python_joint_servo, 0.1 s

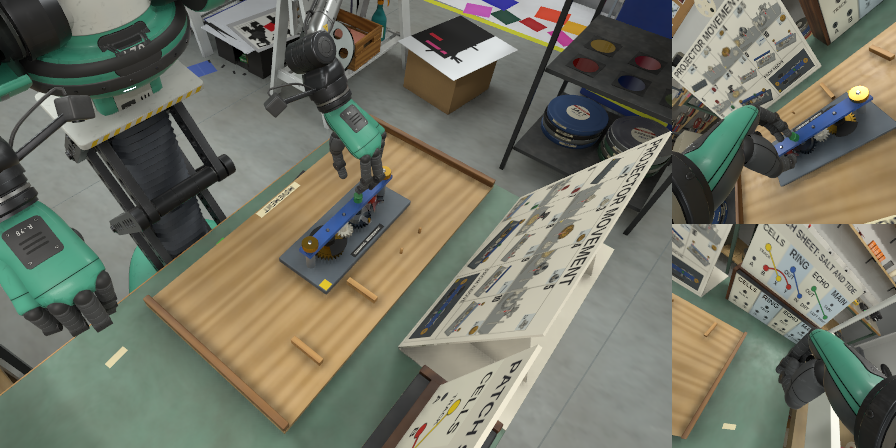R joints 93 66 -67 107 -108 81 -141, 531 -279 263, 0 0 -100, 100 0 0, 0, tips 21 44 80, 17 48 124, 6 44 75, -10 40 66, -22 38 59. L joints 123 47 -124 119 62 -62 85, 499 150 118, -2 1 -100, -100 -9 2, 27, tips 15 -26 124, 24 -68 126, 6 -68 126, -10 -40 65, -21 -38 59. Torso joints 277. Base. Camera 875 -282 724, -43 44 -79, 71 70 1
right.servo_j([1.625, 1.160, -1.174, 1.875, -1.886, 1.420, -2.457])
right.gripper.move(0.000)
right.move_thumb(0.021, 0.044, 0.080)
right.move_index(0.017, 0.048, 0.124)
right.move_middle(0.006, 0.044, 0.075)
right.move_ring(-0.010, 0.040, 0.066)
right.move_little(-0.022, 0.038, 0.059)
left.servo_j([2.146, 0.824, -2.171, 2.073, 1.079, -1.089, 1.491])
left.gripper.move(0.027)
left.move_thumb(0.015, -0.026, 0.124)
left.move_index(0.024, -0.068, 0.126)
left.move_middle(0.006, -0.068, 0.126)
left.move_ring(-0.010, -0.040, 0.065)
left.move_little(-0.021, -0.038, 0.059)
torso.move(0.277)
base.move(0.000, 0.000, 0.000)

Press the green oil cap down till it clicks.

right.servo_j([1.625, 1.160, -1.175, 1.874, -1.887, 1.420, -2.456])
right.move_index(0.017, 0.047, 0.125)
right.move_little(-0.022, 0.038, 0.060)
left.servo_j([2.134, 0.825, -2.176, 2.072, 1.066, -1.086, 1.496])
left.gripper.move(0.028)
left.move_middle(0.006, -0.069, 0.126)
left.move_ring(-0.010, -0.040, 0.066)
left.move_little(-0.021, -0.039, 0.060)
